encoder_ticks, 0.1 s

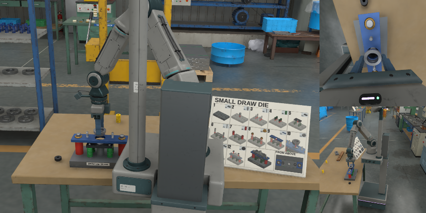R joints -48 33 18 120 -20 30 -17, 261 381 151, 0 -1 -100, 99 12 0, 52. Torso joints 615. Base. Camera -1068 -55 809, 92 13 -37, 15 -99 3
1506,2428,2249,3413,1818,2386,1858,52,615,0,0,2048

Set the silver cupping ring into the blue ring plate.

1506,2431,2247,3413,1816,2382,1859,42,615,0,0,2048
